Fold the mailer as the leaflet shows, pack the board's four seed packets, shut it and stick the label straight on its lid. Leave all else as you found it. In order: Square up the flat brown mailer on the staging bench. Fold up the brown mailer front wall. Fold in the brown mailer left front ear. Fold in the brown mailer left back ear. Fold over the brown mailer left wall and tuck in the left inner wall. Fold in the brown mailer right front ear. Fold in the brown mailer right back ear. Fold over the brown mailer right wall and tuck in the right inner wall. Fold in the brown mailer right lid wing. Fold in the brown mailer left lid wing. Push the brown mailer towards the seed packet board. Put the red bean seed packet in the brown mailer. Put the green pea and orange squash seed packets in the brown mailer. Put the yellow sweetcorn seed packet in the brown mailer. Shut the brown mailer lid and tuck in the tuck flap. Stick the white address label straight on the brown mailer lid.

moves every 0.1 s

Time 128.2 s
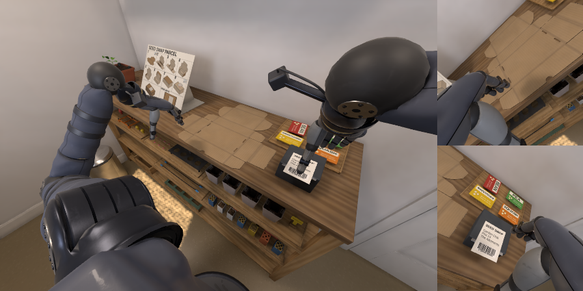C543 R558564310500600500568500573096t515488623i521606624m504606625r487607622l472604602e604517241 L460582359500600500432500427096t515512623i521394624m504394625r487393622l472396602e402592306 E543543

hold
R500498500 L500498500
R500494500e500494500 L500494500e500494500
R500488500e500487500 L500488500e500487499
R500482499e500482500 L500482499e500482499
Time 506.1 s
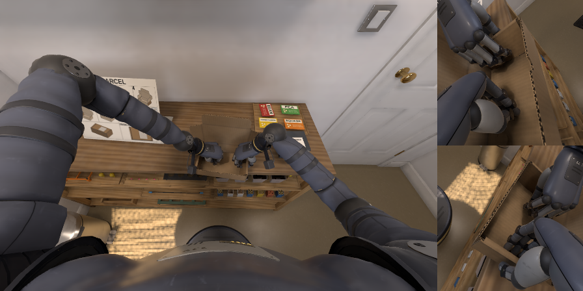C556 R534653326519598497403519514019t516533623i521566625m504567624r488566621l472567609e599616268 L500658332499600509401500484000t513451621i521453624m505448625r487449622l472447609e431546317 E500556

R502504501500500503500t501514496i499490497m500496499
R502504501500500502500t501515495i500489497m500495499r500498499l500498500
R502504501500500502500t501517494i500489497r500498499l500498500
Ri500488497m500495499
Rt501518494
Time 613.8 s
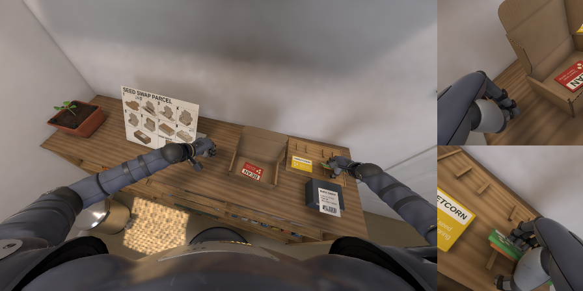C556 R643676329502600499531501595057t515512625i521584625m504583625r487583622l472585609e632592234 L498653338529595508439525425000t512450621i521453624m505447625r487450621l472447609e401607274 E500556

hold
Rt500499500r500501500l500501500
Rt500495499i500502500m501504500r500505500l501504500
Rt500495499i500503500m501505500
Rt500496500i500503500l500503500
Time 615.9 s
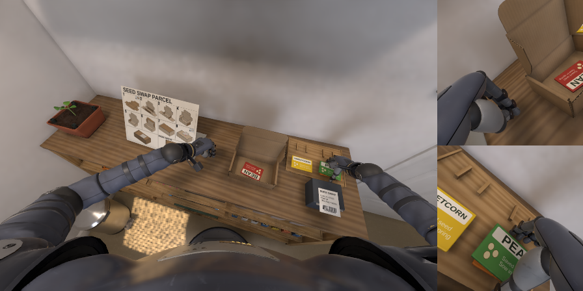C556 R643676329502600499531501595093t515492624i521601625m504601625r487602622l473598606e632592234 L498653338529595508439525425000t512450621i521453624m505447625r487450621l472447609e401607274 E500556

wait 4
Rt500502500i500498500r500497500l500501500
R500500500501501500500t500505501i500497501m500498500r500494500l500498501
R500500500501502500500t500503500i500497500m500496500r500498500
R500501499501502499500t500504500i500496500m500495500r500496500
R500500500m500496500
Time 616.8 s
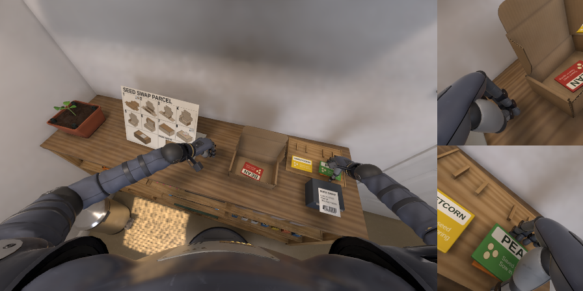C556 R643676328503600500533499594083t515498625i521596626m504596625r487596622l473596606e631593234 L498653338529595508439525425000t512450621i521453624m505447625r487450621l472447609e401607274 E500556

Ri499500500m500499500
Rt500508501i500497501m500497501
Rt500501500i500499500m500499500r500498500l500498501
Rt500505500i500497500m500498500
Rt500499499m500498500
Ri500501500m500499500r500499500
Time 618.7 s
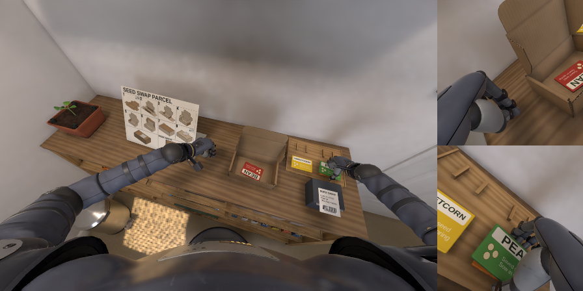C556 R643676329503600500533499594071t515502624i521589626m504589625r487587622l473585610e631593233 L498653338529595508439525425000t512450621i521453624m505447625r487450621l472447609e401607274 E500556

Rr500501500l500497500
Ri500497500l500496500
Ri500502499r500500499l499498500
Rt500506500i500499500m500498500r500500499l499504500
Rt500510500i500497500m500497500r500499500
Rt500513500i500495500r500498500
Rt500511500i500494500
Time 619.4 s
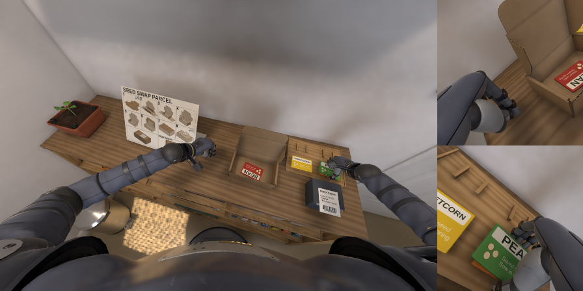C556 R643676329503600500533499594068t515505624i521588625m504588625r487587621l472586609e631593233 L498653338529595508439525425000t512450621i521453624m505447625r487450621l472447609e401607274 E500556

Rt500512500i500492500m500495500l501497500
Rr500497500
R500498500
R499494500
R499490500
R499489500e507490499
R499489499
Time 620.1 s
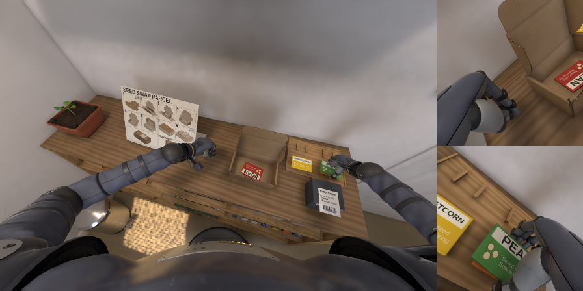C556 R642672329503600500533499594067t515505624i521587625m504587626r487587621l473583610e633590233 L498653338529595508439525425000t512450621i521453624m505447625r487450621l472447609e401606274 E500556

R499490499
R499490500
R499490499
R498493499
R499497500
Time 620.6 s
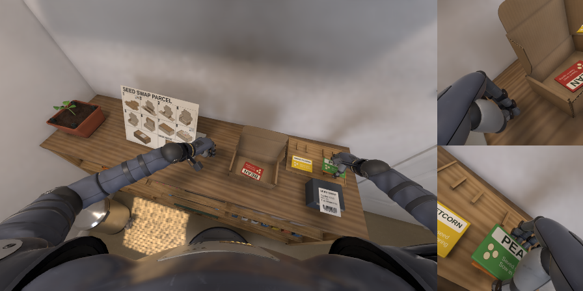C556 R642667328503600500533499594067t515505624i521587625m504587626r487587621l473583610e635586232 L498652338529595508439525425000t512450621i521453624m505447625r487450621l472447609e401606274 E500556

hold
hold
hold
R495490498500498500500
R489480497500497500500
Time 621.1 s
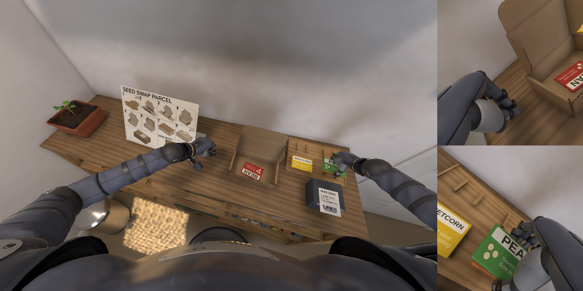C556 R640664328503600500532499595067t515505624i521587625m504587626r487587621l473583610e635584232 L498653338529595508439525425000t512450621i521453624m505447625r487450621l472447609e400606274 E500556

R485478495500497500500
R484482494500497501500
R482486492499496501500
R480489490499496501500
R479491488499496501500
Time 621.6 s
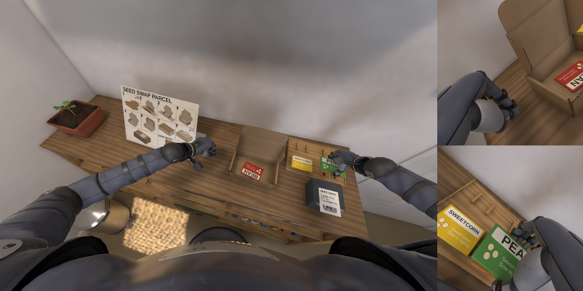C556 R631656324502600500525500597067t515505624i521587625m504587626r487587621l473583609e639575229 L498653338529595508439525425000t512450621i521453624m505447625r487450621l472447609e401606274 E500556

R478491488499496501500
R479490489499496500500
R479491488499496500500
R479494487499496501500
R479498486499496501500
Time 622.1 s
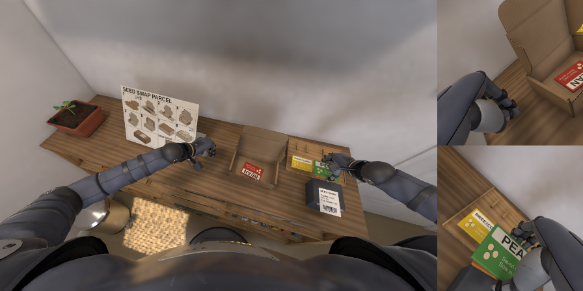C556 R619652317501600498518502598067t515505624i521587625m504587626r487587621l473583609e640570225 L498652338529595508439525425000t512450621i521453624m505447625r487450621l472447609e401606274 E500556

R479499486499496501500
R479500485499496501500
R479500485499497501500
R479500485499497501500e498502492
R478500485499496501500
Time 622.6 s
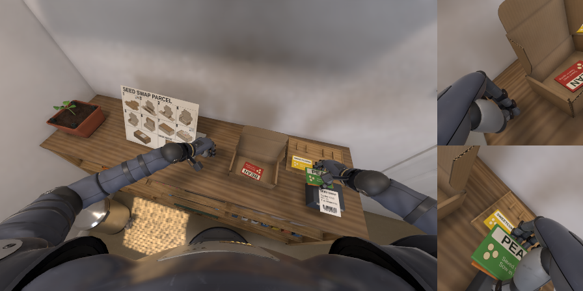C556 R607652309500600497511503599067t515505624i521587625m504587626r487587621l473583610e639572220 L498652338529595508439525425000t512450621i521453624m505447625r487450621l472447609e401606274 E500556

R478500485499496501500
R478501486499497501500
R478501488499497500500
R477502492499498500500
R475504495499498501500
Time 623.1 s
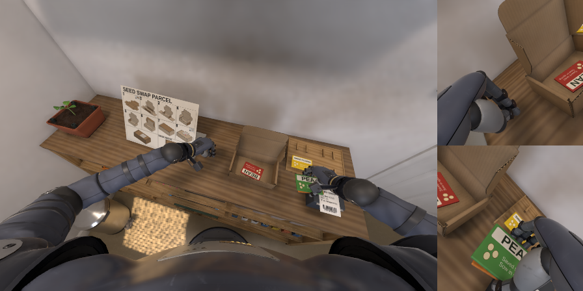C556 R595653303499600495506505600067t515505624i521587625m504587626r487587621l473583610e637576217 L498652338529595508439525425000t512450621i521453624m505447625r487450621l472447609e401606274 E500556

R474504497
R475504498499499500500
R475503498499499500500t499513500r501497500
R475503499
R474502502
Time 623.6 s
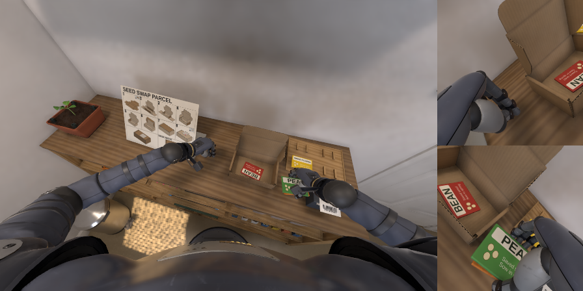C556 R581655302499600494504506600067t515505624i521587625m504587626r488587621l473583610e632589218 L498652338529595508439525425000t512450621i521453624m505447625r487450621l472447609e401606274 E500556

R475501506
R475501508
R475501508500501500500
R476501508e481525512
R476501507500501500500
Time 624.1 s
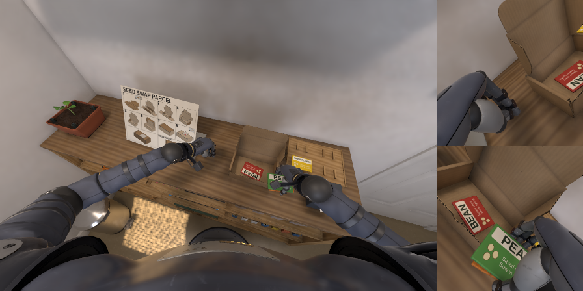C556 R567656307499600494505506600067t515505624i521587625m504587626r488587621l473583609e622604224 L498653338529595508439525425000t512450621i521453624m505447625r487450621l472447609e401606274 E500556

R476501507500501500500
R476501508500501500500
R478501512501503500500
R480501516501504500500
R481500518501505500500
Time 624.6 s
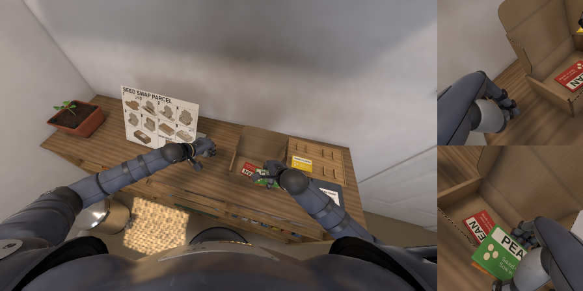C556 R556656313499600495511505599067t515505624i521587625m504587626r488587621l473583609e609617231 L498653338529595508439525425000t512450621i521453624m505447625r487450621l472447609e401606274 E500556

R483500519501506500500
R485502520501506500500
R487503521502506499500
R490505521502506498500
R493508522502506498500e483507517
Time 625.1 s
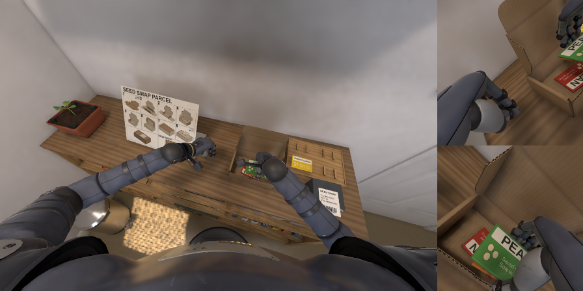C556 R549658325500600497522503597067t515505624i521587625m504587626r488587621l473583609e596624241 L498653338529595508439525425000t512450621i521453624m505447625r487450621l472447609e401606274 E500556

R495512520501505499500
R496515516501504499500
R498520510
R500522505
R500519501
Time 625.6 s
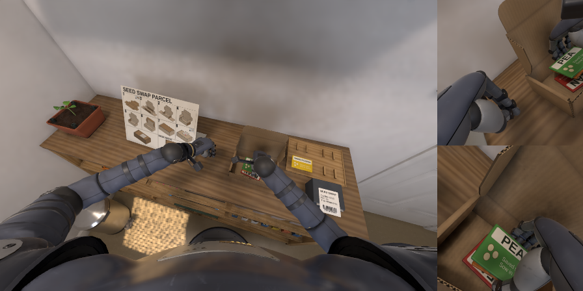C556 R547668331502600498527501596067t515505624i521587625m504587626r488587621l473583609e590626245 L498653338529595508439525425000t512450621i521453624m505447625r487450621l472447609e401606274 E500556

R500514500
R500511500
R500511500
R500512500
R501511500t501513500r499498500
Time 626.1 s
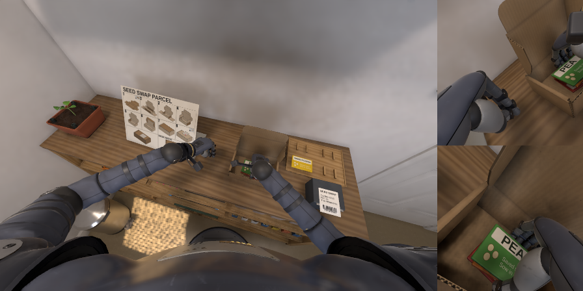C556 R547675331502600498527501596067t515505624i521587625m504587626r488587621l473583610e589627243 L498653338529595508439525425000t512450621i521453624m505447625r487450621l472447609e401606274 E500556

R501506500
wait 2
Rt500507500i500497500m500498500r500499500
R500500500t499500500i500499500m500500501r501500500
Rt500498500i500502500m500502500r500502500l500502500
Rt500497500i500503500m500503500r500503500l500503500
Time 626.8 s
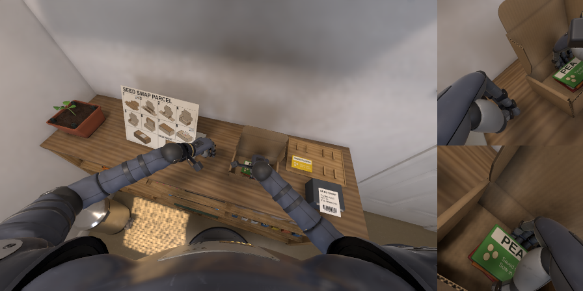C556 R547676331502600498527501596070t515503624i521588625m504588626r487587621l473584609e589627243 L498653338529595508439525425000t512450621i521453624m505447625r487450621l472447609e401606274 E500556

Rt500497500i500504500m500504499r500504500
Rt500495500i500507500m500507500r500508500l500506499
Rm500506500r500507500l500508498
Rt500498500i500503500l500507498
Rl500505498
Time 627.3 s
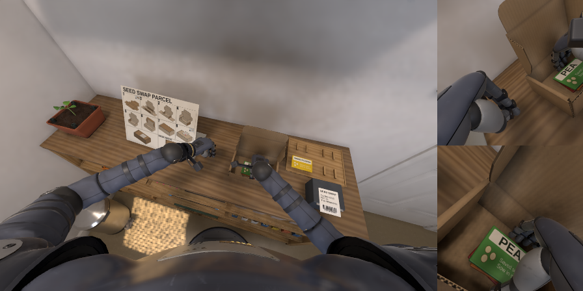C556 R547676331502600498527501596083t515497624i521596625m504596626r487596621l473594608e589627243 L498653338529595508439525425000t512450621i521453624m505447625r487450621l472447609e401606274 E500556

hold
hold
hold
R500489499
R500478499
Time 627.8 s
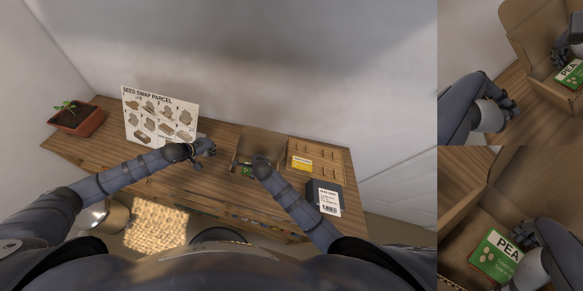C556 R547673331502600498527501596083t515497624i521596625m504596626r487596621l473596606e589627243 L498653338529595508439525425000t512450621i521453624m505447625r487450621l472447609e401606274 E500556

R499475499e505497505
R499476498
R499476497
R500477497
R500485498
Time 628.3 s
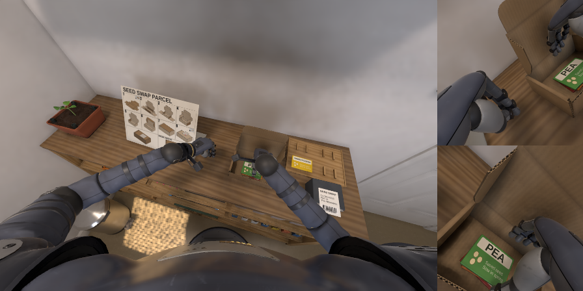C556 R547660330502600499527501596083t515497624i521596625m504596626r487596621l473596606e591626245 L498653338529595508439525425000t512450621i521453624m505447625r487450621l472447609e401606274 E500556

hold
hold
hold
R504495486499496501500
R508491472498492502500
R515492467498491502500
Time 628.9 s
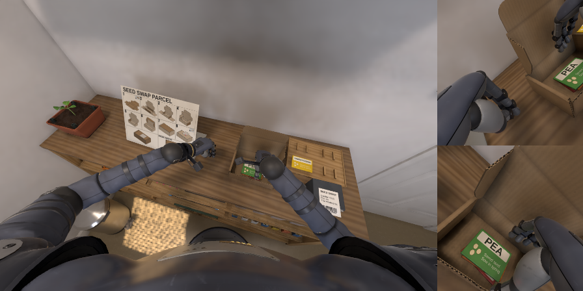C556 R549658324500600497521503598083t515498624i521596625m504596626r487596621l473596606e596624241 L498653338529595508439525425000t512450621i521453624m505447625r487450621l472447609e401606273 E500556

R519495468498492502500
R522497470498492501500e537477476
R524499473498492501500
R529499480499494501500
R533499485499497500500
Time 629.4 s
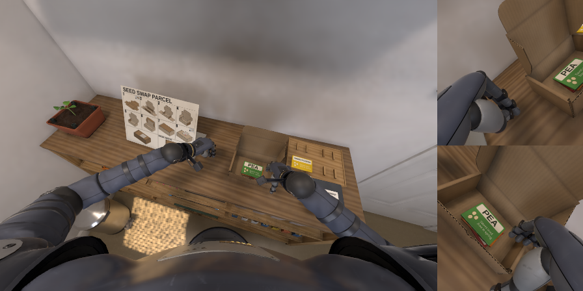C556 R561656309499600494507506600083t515498624i521596625m504596626r487596621l473596606e615611227 L498653338529595508439525425000t512450621i521453624m505447625r487450621l472447609e401606274 E500556

R535498488499498500500
R535498489500498500500i500501500r500501500l499501499
R536498491
R536498494t500497500i500503500m500503500r500503500l499503499
R536498501500501500500
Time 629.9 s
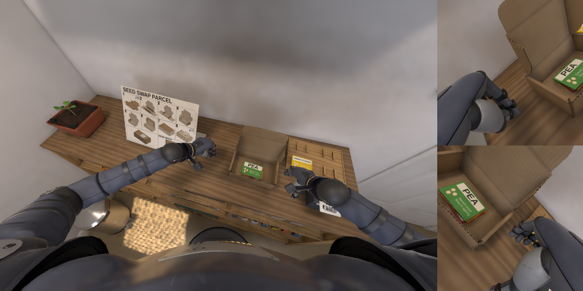C556 R581655303499600494504506600085t515497624i521597625m504597626r487598621l473595607e631591220 L498653338529595508439525425000t512450621i521453624m505447625r487450621l472447609e401606274 E500556

R535498508501503500500t500496500i500503500m500504500r500503500l500506497
R535498512501504500500i500502500r500503500l500504498e512475504
R533498514501504499500
R526499521501505499500
R519502529502507499500
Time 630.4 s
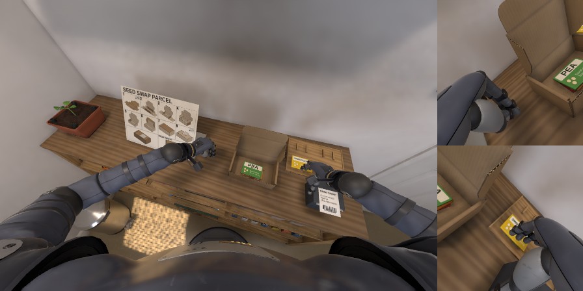C556 R598654310499600496511504599093t515493624i521601625m504600626r487602621l472600605e636580222 L498653338529595508439525425000t512450621i521453624m505447625r487450621l472447609e401606274 E500556

R516503533502507498500
R515504533502507498500
R514508533502507499500
R513512531502507499500
R511516530502507498500
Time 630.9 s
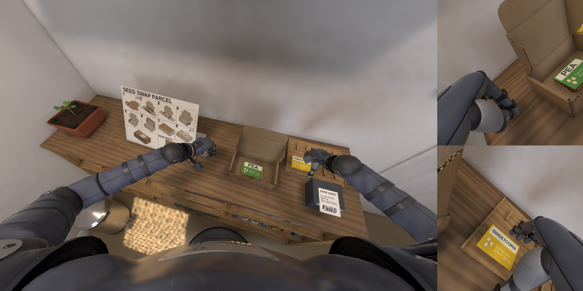C556 R607658328501600499524501597093t515493624i521601625m504601626r487602621l472600605e631594231 L498653338529595508439525425000t512450621i521453624m505447625r487450621l472447609e401607274 E500556

R510520528501507498500
R508526522501506499500
R505530515501504500500
R502524508501502500500
R501515502
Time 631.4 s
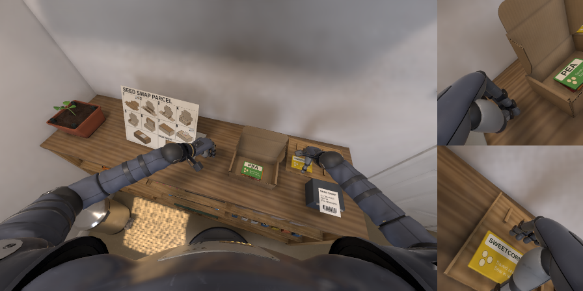C556 R611671339502600500533500594093t515493624i521601625m504601626r487602621l472600605e621606239 L498653338529595508439525425000t512450621i521453624m505447625r487450621l472447609e401606274 E500556

R500512499
R500511499
R500506500
hold
hold
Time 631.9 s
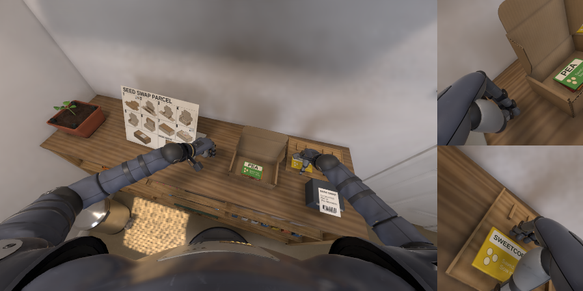C556 R611676339502600500533499594093t515493624i521601625m504601626r487602621l472600605e620607239 L498653338529595508439525425000t512450621i521453624m505447625r487450621l472447609e401606274 E500556

hold
R500500499t500505500i500495500m500496500r500495500l500497502
R500501500l500496502
Rt500505500i500496500m500496500r500495500
Rt500505500i500496500m500496500r500495500l500497501
Rm500496500l500497501
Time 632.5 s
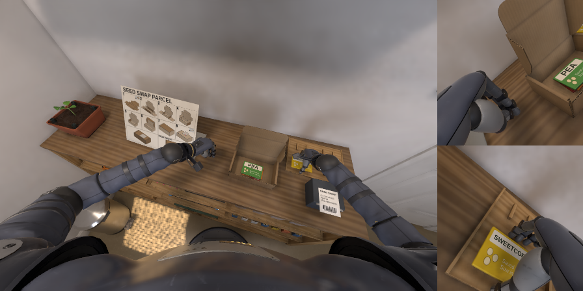C556 R611676339502600500533499594081t515499624i521595626m504596626r487595621l472596607e620608239 L498653338529595508439525425000t512450621i521453624m505447625r487450621l472447609e401606274 E500556

Rt500502500i500499500m500500499
Rt500506500i500497500m500499499
Rt500502500i500499500
Rt500506500i500497500m500497500
Rt500497500i500501500m500498501l500498501
hold
Rl500499501
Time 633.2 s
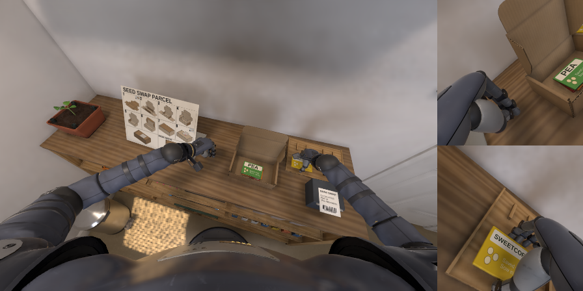C556 R611676339502600500533499594074t515503625i521592626m504592626r487593621l472593608e620608239 L498653338529595508439525425000t512450621i521453624m505447625r487450621l472447609e401606274 E500556

Rt500504500i500496500m500496500r500495500l500493501
Rm500495500l500492501
Ri500496500r500495500l500495500
Rt500501500i500501500m500500499r500495500l500500499
Rt500506500i500498500m500500499
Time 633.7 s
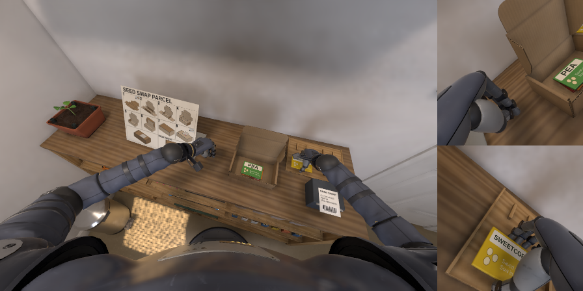C556 R611676339502600500533499594070t515504624i521589625m504589626r487588621l473585609e620608239 L498653338529595508439525425000t512450621i521453624m505447625r487450621l472447609e401606274 E500556

Rt500511500i500496500m500498499r500499500
Rt500513500i500494500m500497500r501498500
Rt500511500
Rt500512500i500493500m500495500l500499500
hold
Rm500496500
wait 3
R500495500
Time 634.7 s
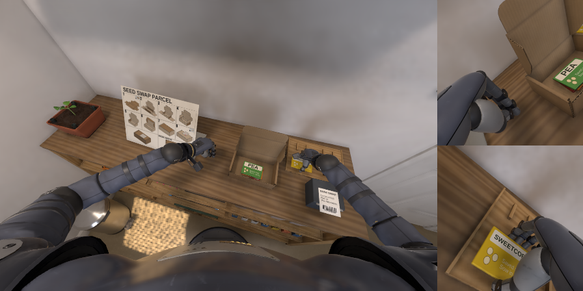C556 R611676339502600500533499594068t516505624i521588625m504588625r488588621l473585609e620608239 L498653338529595508439525425000t512450621i521453624m505447625r487450621l472447609e401606274 E500556

R499489499
R499487498
R500487498
R500487498
R500488498
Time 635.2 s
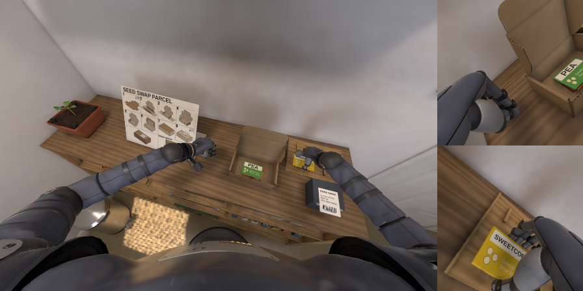C556 R610669338502600500533499594068t516505624i521588625m504588625r488588621l473585609e622605238 L498653338529595508439525425000t512450621i521453624m505447625r487450621l472447609e401606274 E500556

R500492499
hold
hold
hold
R498488495500498500500e509490497
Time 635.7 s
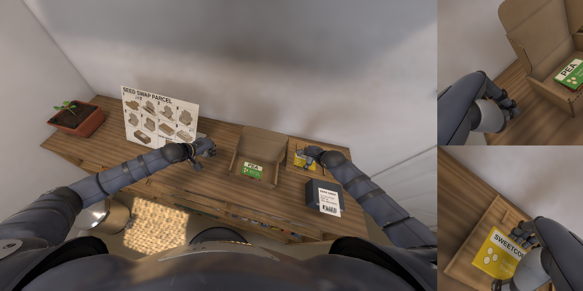C556 R610667338502600500533499594068t516505624i521588625m504588625r488588621l473585609e623604238 L498653338529595508439525425000t512450621i521453624m505447625r487450621l472447609e401606274 E500556

R496477489500496500500
R494475484499495500500
R492480480499495501500
R492483477499494501500
R491487475499494501500
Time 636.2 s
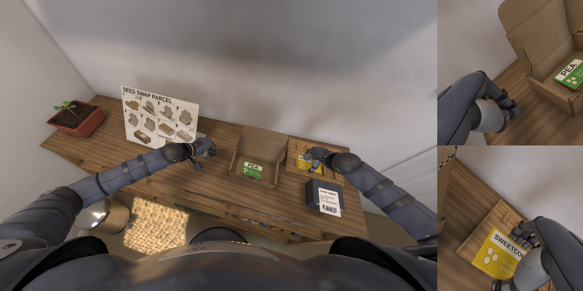C556 R607655327502600499523500597068t516505624i521588625m504588625r488588621l473585609e631593232 L498653338529595508439525425000t512450621i521453624m505447625r487450621l472447609e401606274 E500556

R489491474499494501500
R488495473498494501500
R488498472498494501500
R488499473498494501500
R487499473498495501500
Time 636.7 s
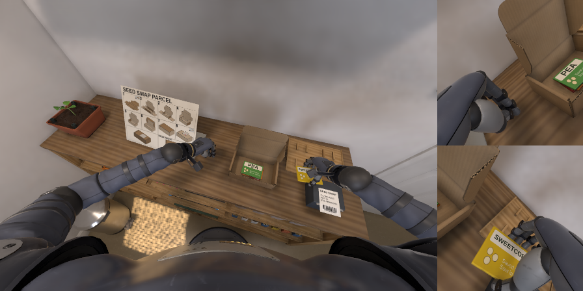C556 R600653313500600497512503599068t516505624i521588625m504588625r488588621l473585609e636582224 L498653338529595508439525425000t512450621i521453624m505447625r487450621l472447609e401606274 E500556

R485499475498495501500e504485490
R480501481498496501500
R474502488499497501500
R471503492499497500500
R471503492499497500500
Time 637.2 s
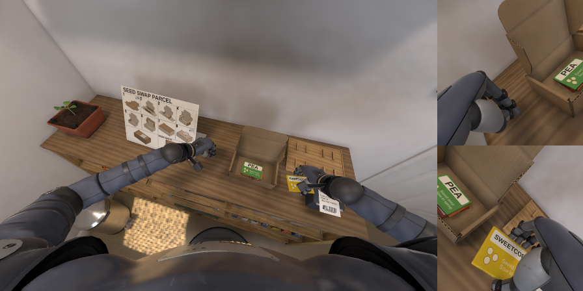C556 R587655304499600495505506600068t516505624i521588625m504588625r488588621l473585609e634584220 L498653338529595508439525425000t512450621i521453624m505447625r487450621l472447609e401607274 E500556

R471503494
R471503497499499500500
R471502502
R471501507500500501500t499513500m501496500r499498500
R471501509500501501500
